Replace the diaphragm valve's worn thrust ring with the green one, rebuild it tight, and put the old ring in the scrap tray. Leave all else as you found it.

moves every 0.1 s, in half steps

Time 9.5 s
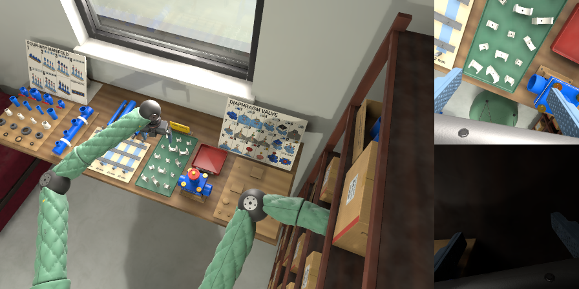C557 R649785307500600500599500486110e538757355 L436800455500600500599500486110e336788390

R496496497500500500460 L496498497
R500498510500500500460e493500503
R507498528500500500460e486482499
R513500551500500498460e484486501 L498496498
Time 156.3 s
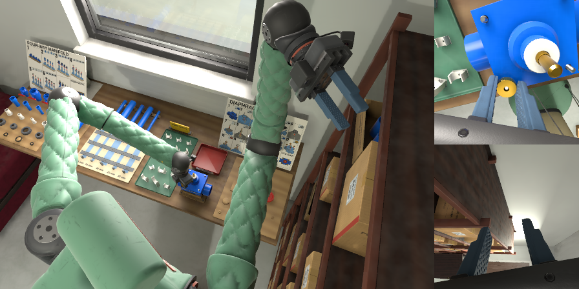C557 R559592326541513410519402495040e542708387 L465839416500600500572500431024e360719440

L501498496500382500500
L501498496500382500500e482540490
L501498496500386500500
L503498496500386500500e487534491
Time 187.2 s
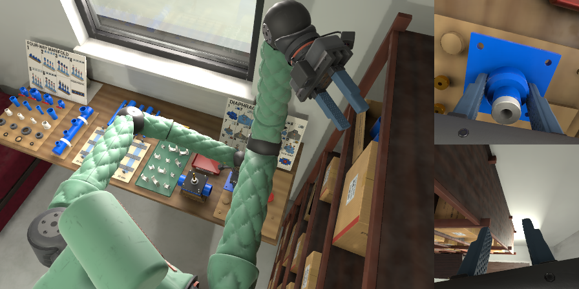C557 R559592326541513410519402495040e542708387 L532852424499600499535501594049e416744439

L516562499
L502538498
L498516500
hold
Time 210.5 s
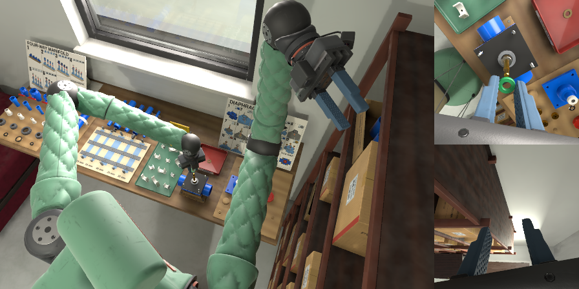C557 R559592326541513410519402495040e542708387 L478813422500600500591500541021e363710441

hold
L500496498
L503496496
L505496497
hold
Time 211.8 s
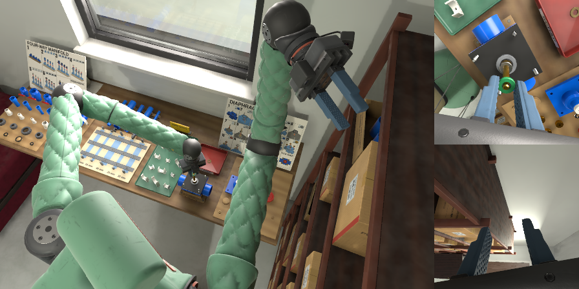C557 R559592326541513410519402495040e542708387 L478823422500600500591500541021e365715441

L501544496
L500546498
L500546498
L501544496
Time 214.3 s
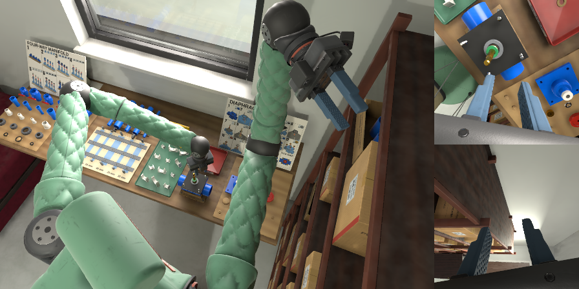C557 R559592326541513410519402495040e543708387 L489817421500600500591500541032e376713444

L614548487e622544509
L611560487e618552502
L609564486e619560495
L608564488e616560488
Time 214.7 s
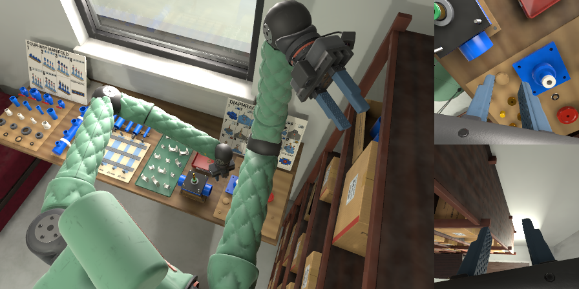C557 R559593327541513410519402495040e542708387 L513829419499600500591501541032e401722444

L610566489e620562480
L610566489e617562474
L610566489
L606564490
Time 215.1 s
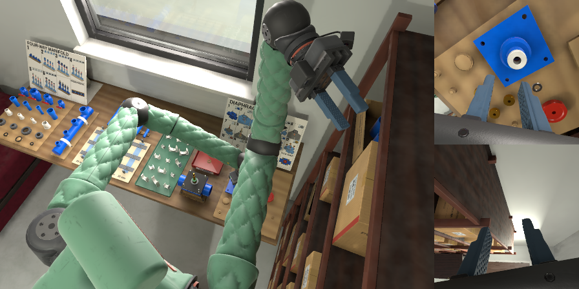C557 R559592326541513410519402495040e542708387 L537844417499600499591501541032e426734439

L595558492
L581554491
L554552494
L527548497
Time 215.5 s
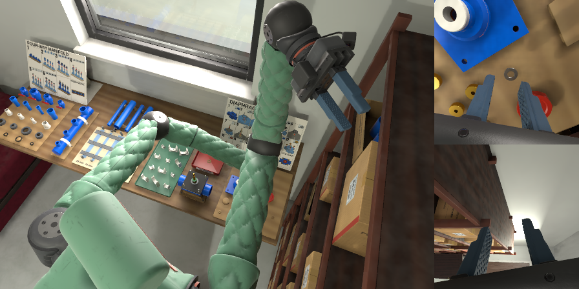C557 R559593326541513410519402495040e542708387 L554856415499600499591501541032e443744431

L506532501
L500514500
hold
hold
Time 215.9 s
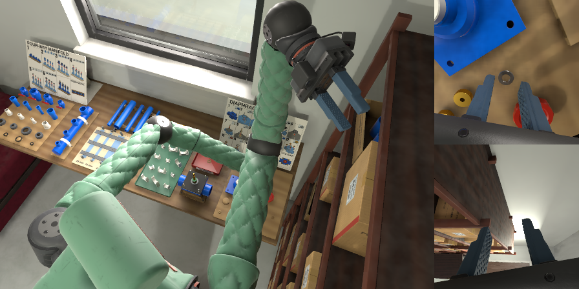C557 R559592326541513410519402495040e542708387 L556861415499600500591501541032e444747430

hold
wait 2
L496498499
hold
hold
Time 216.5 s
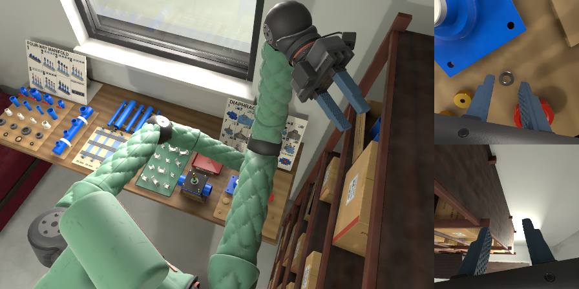C557 R559593326541513410519402495040e542708387 L555861415500600500591500541032e444747430

hold
hold
L496510499
L496520499
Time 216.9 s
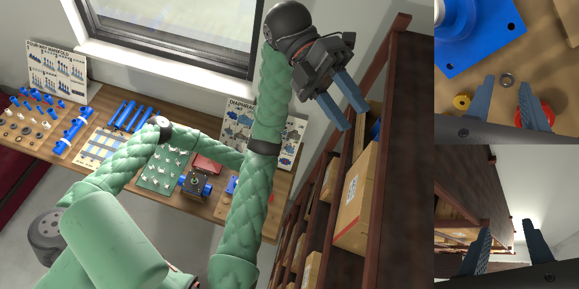C557 R559593326541513410519402495040e542708387 L555863415499600500591500541032e444748430

L498518500
L500506500500500498482
hold
hold
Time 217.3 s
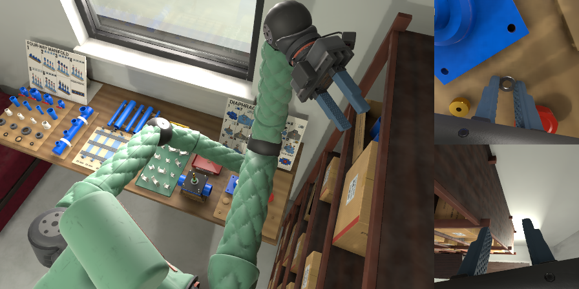C557 R559593326541513410519402495040e542708387 L555865416500600500591500541019e444749429

hold
L498494498
L496474497
L492452498
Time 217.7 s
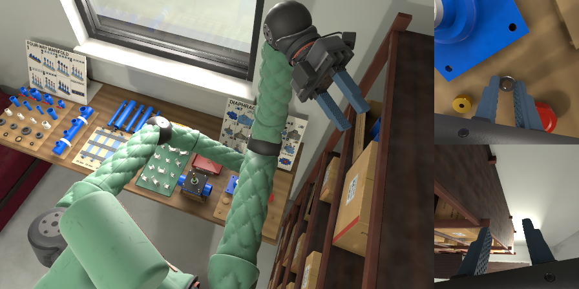C557 R559593326541513410519402495040e542708387 L555861416500600500591500541019e443748430

L473442501
L449444502
L422436505e437458533
L403428506
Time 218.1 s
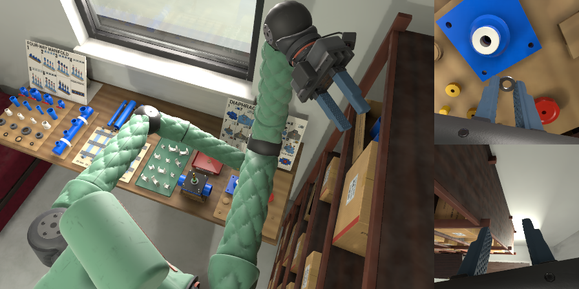C557 R559593326541513410519402495040e542708387 L543849417501600501591499541019e433739436

L393422508
L393424506
L393424508
L393424506
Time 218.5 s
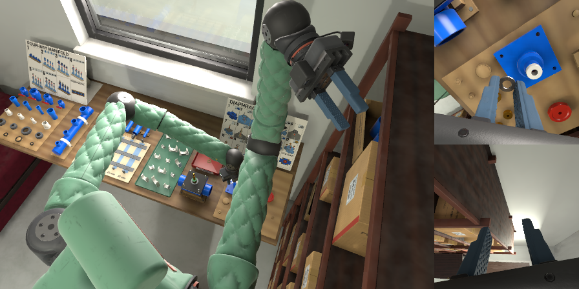C557 R559592326541513410519402495040e542708387 L520833418501600500591499541019e410727443

L391422507e394448512
L393422506
L397426505
L397428505
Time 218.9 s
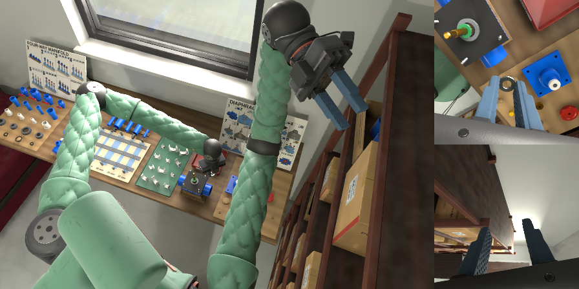C557 R559592326541513410519402495040e542708387 L497817420501600500591499541019e386716444

L399446505e398468489
L405468504e411480485
L428486502e433490487
L453498501
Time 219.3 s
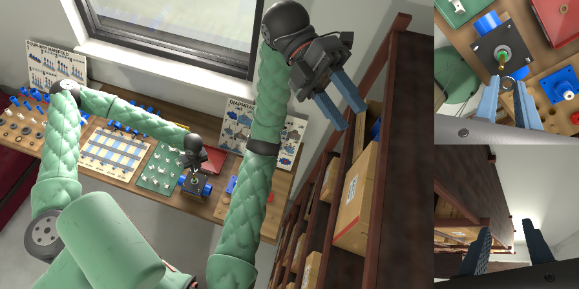C557 R558592326541513410519402495040e542708387 L480812421501600500591499541019e366710442

L477502502
L494504499
L501502496
hold
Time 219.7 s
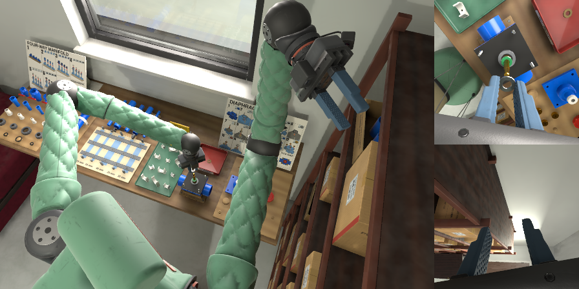C557 R559593327541513410519402495040e543708387 L478813422500600500591500541019e363710441

L501496496
hold
hold
hold
L503498496
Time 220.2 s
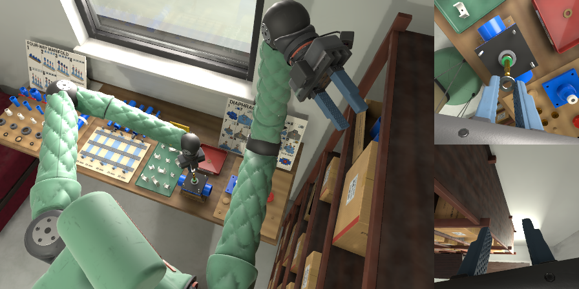C557 R558592326541513410519402495040e542708387 L478812422500600500591500541019e362710441

L505498495
hold
hold
hold
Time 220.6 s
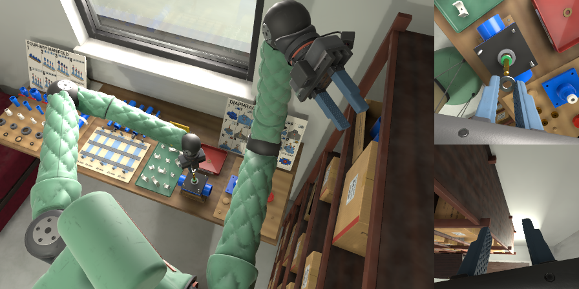C557 R559592326541513410519402495040e542708387 L478813422500600500591500541019e363710441

L501514496
L501530494
L501536494
L501534496
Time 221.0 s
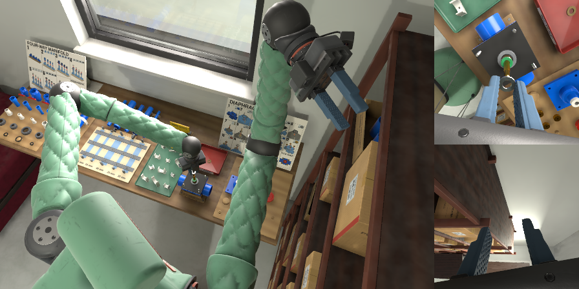C557 R559592326541513410519402495040e542708387 L478817421500600500591500541019e364713441

L500534498
L500538498
L501544496e520526502
L500546498
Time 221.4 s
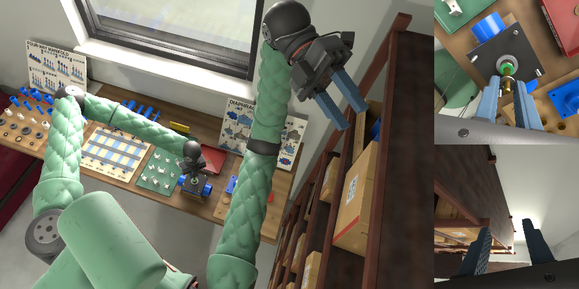C557 R559592326541513410519402495040e542708387 L478827421500600500591500541019e366718441

L500544498
L501544496
L502528498
L500512498
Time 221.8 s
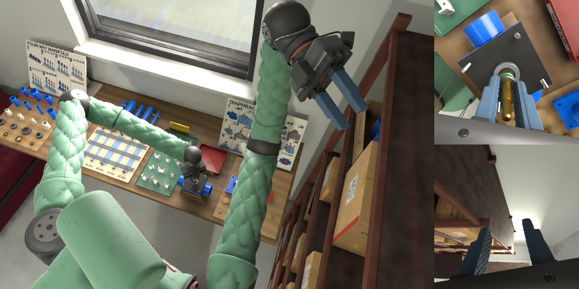C557 R559592326541513410519402495040e542708387 L478836421500600500591500541019e368723441

hold
L501498496
hold
hold
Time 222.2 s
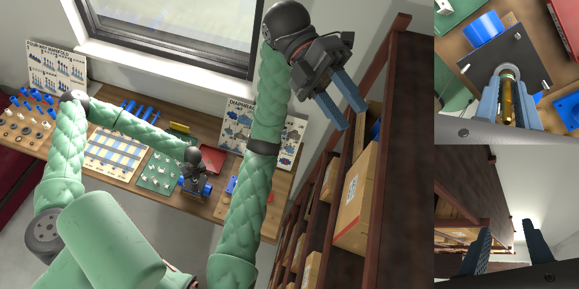C557 R559592326541513410519402495040e542708387 L478836421500600500591500541019e368723441

L500498498500500500515
L500498498500500500508
hold
hold
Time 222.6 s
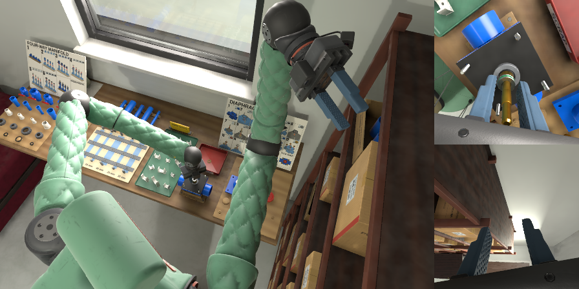C557 R559592326541513410519402495040e542708387 L478836421500600500591500541027e368723441

L501492496
L501472496
L501450496
L500434498e493464503
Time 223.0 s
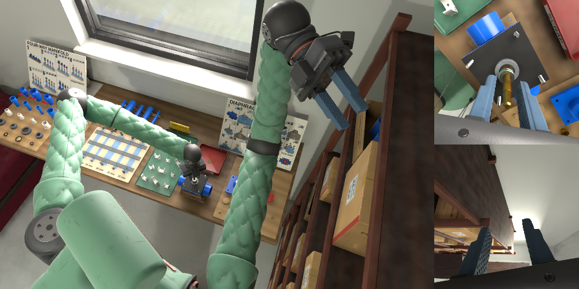C557 R559592326541513410519402495040e542708387 L478830421501600500591500541027e367721441

L503426496
L507428497
L513440498500496502500
L533464498500488502500
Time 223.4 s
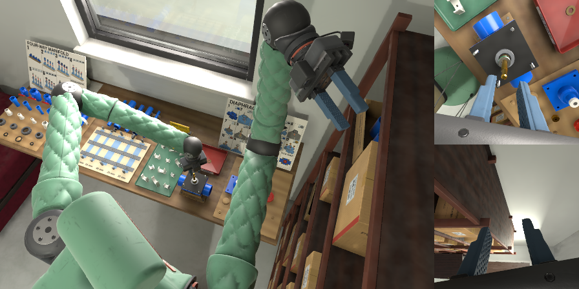C557 R559592326541513410519402495040e542708387 L480817421500600500590500543027e365713441

L559488501500478500540
L587510503500466500500e589520515
L605526504500458500500
L618542502502454500500
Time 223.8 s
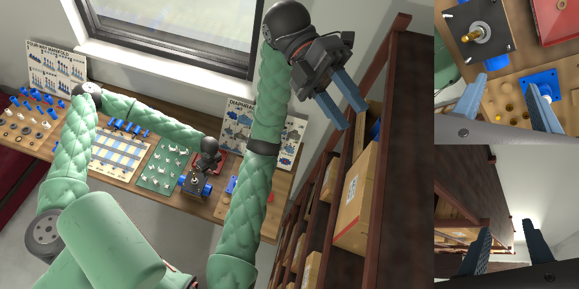C557 R559592326541513410519402495040e543708387 L496819422500600500579500561051e382716444

L613554504502454500500
L611558503500452500500
L606556502500454498500
L600552501502458498500e603556483
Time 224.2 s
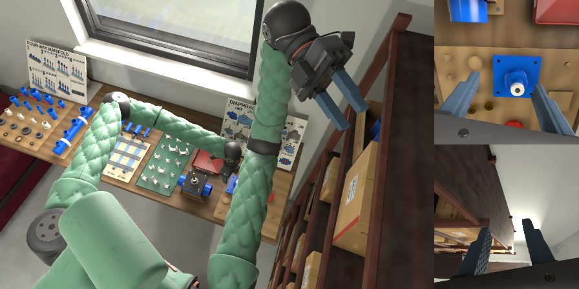C557 R559592326541513410519402495040e542708387 L523833424499600499550501586067e405728443

L581548501502464498500e587546482
L557548501502476498500
L527548499502488498500
L510530500
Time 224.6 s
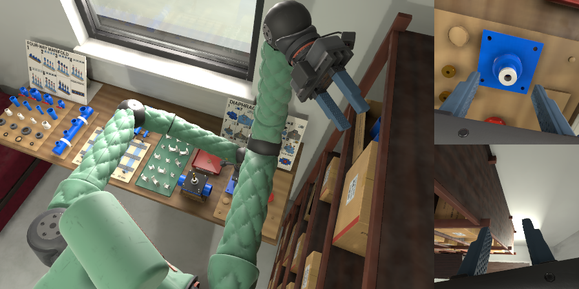C557 R559593326541513410519402495040e542708387 L533843424500600500536500593067e418735440

L500512500
L498502500500500500500
hold
hold
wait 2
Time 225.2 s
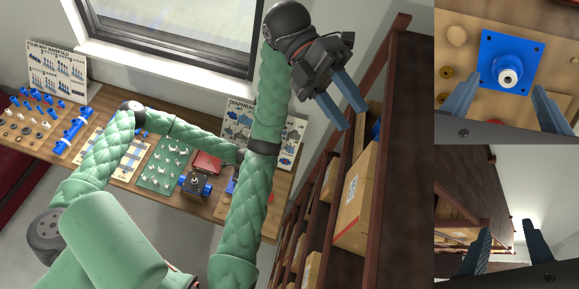C557 R559592326541513410519402495040e542708387 L533844424500600500536500593067e419737440

hold
L498496500
hold
hold
hold
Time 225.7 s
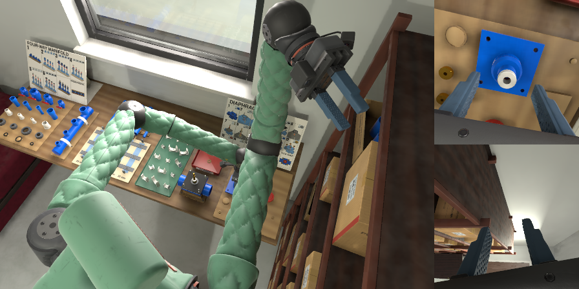C557 R559592326541513410519402495040e542708387 L533844424500600500536500593067e418737440

L500514498
L500532498
L498546498
L498550498
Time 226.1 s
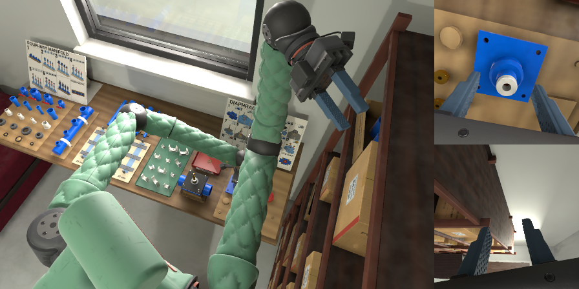C557 R559592326541513410519402495040e542708387 L533850424500600500536500593067e419741439

L498550498
L501542496
L501526496
L500510498500500498472
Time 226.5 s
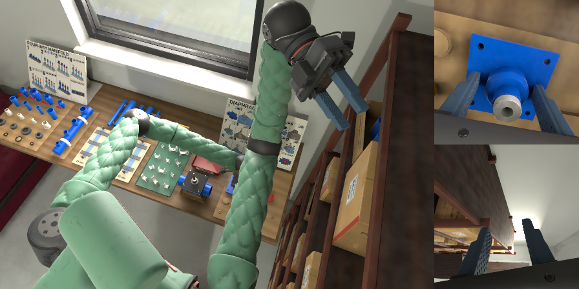C557 R559592326541513410519402495040e542708387 L533859424500600500536500593067e421746437

hold
hold
hold
L501492496
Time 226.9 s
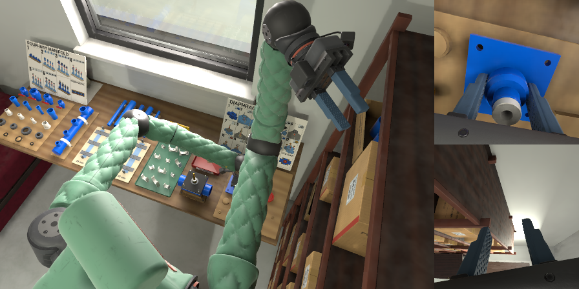C557 R559592326541513410519402495040e542708387 L533860424500600500536500593049e421747437

L499472496
L493446497
L470426496
L444418495e451452519
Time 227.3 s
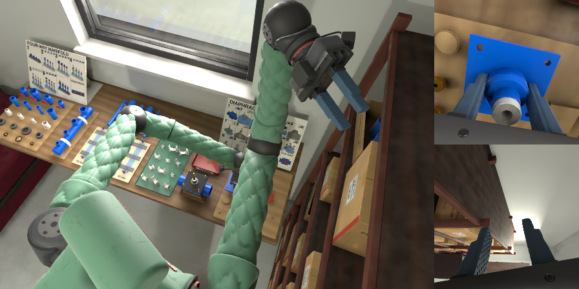C557 R559593326541513410519402495040e542708387 L530851424501600500536500593049e416741439

L422406495
L411400495500500502500
L405398494
L405398494
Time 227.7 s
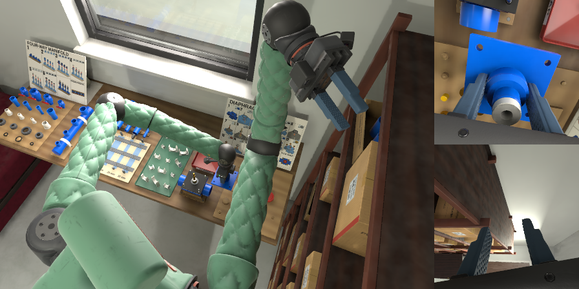C557 R558592326541513410519402495040e542708387 L512831423501600500536499593049e397728444

L402402493
L402416491e401448497
L398442492e400460491
L398470492
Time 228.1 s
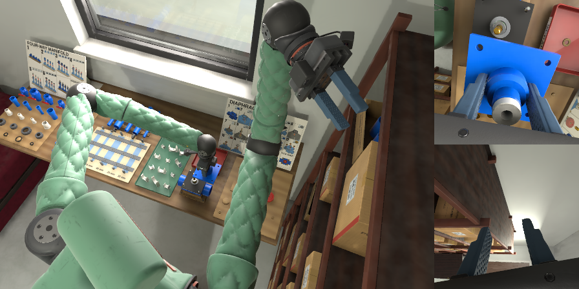C557 R559592326541513410519402495040e542708387 L491814422501600500536499593049e374716443

L418492492
L442498495
L472502497
L494502497
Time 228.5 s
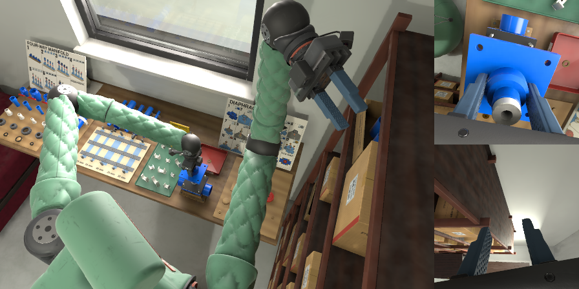C557 R558592326541513410519402495040e543708387 L478814422500600500536500593049e361715440

hold
hold
L498496498
L498496498
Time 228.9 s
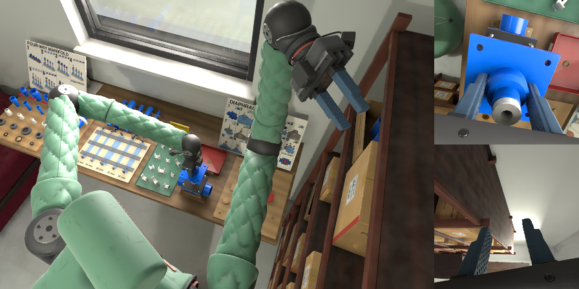C557 R559593326541513410519402495040e542708387 L478814422500600500536500593049e361716440

L498500498
L500512498
L500526498
L501536496
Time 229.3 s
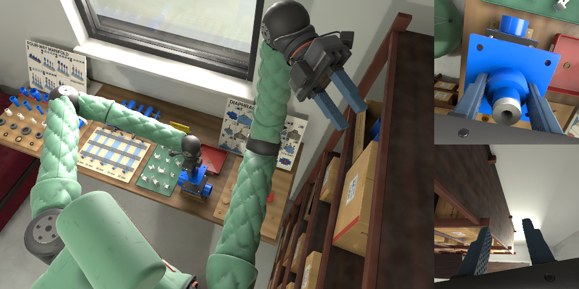C557 R558592326541513410519402495040e542708387 L478816422500600500536500593049e362717440

L501542496e514520503
L501538496
L501532496
L501528496
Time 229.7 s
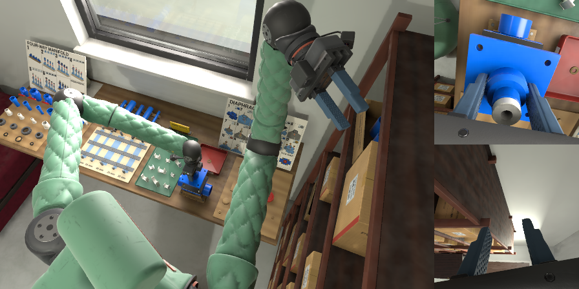C557 R559592326541513410519402495040e542708387 L478826422500600500536500593049e364721440

L500526498
L500526498
L500524498
L501520496
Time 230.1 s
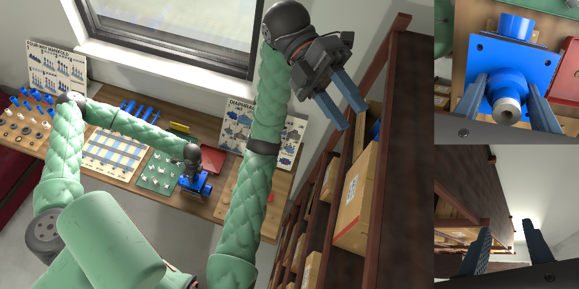C557 R559592326541513410519402495040e542708387 L478832422500600500536500593049e365725440

L501516496
L500512498
L500512498
L500518498
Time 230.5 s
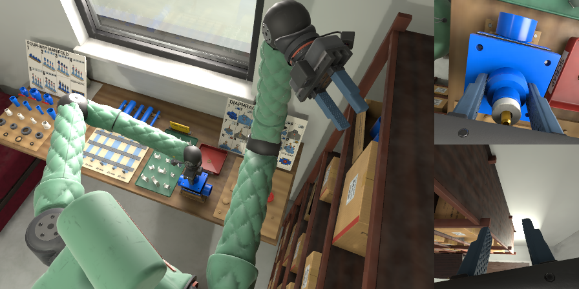C557 R559592326541513410519402495040e542708387 L478836422500600500536500593049e365727440

L501522496
L501518496
L500508498
hold
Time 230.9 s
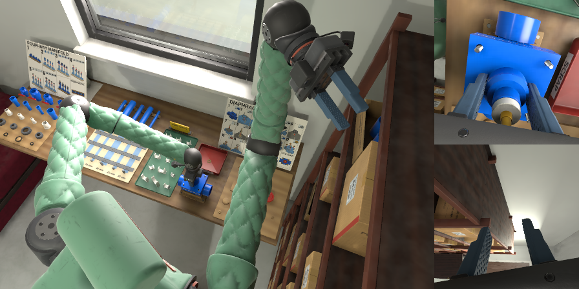C557 R559592326541513410519402495040e542708387 L478840422500600500536500593049e366730440

hold
L501500496500500500514
L501500496500500500513
hold
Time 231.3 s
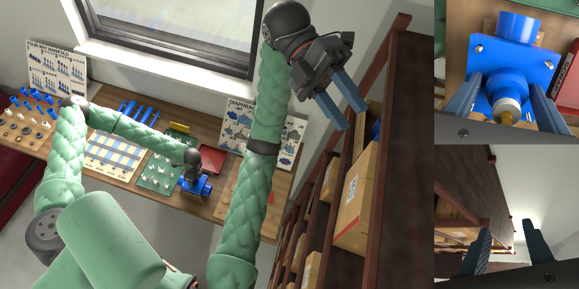C557 R559592326541513410519402495040e542708387 L478841422500600500536500593062e366730440

hold
L502486498e509490504
L502462498
L502436498
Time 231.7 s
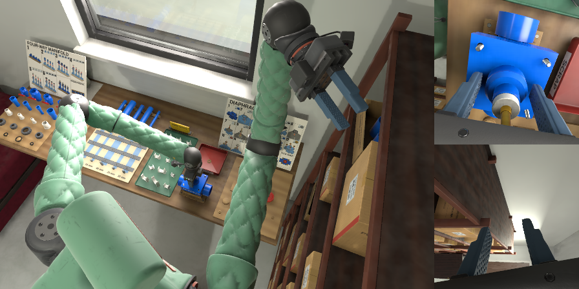C557 R559592327541513410519402495040e542708387 L478837422500600500536500593062e366727440

L499424496
L499418496
L501420496
L512434492e507468505
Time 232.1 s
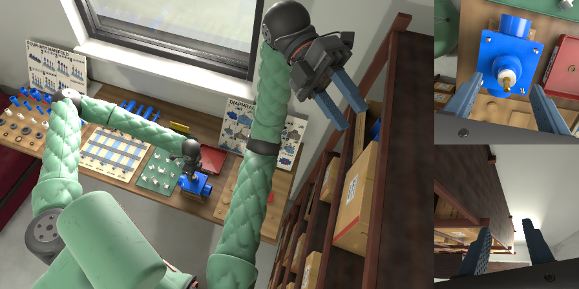C557 R558592326541513410519402495040e542708387 L478821422501600500536500593062e362720440

L527460485500498502500
L550486475500494502500
L576504464500490500500
L592528455500488500476
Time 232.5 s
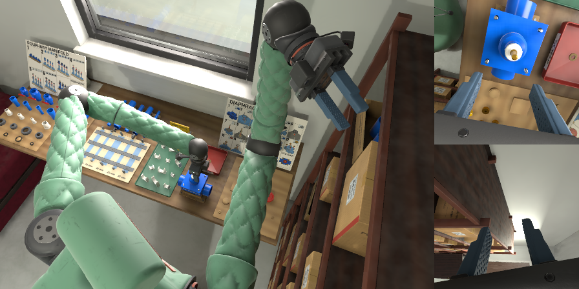C557 R559592326541513410519402495040e543708387 L488817417500600500532500595062e373719443

L595552451502488500500e614546510
L595570451502488500500
L593576453500488500500
L595580451500488498500
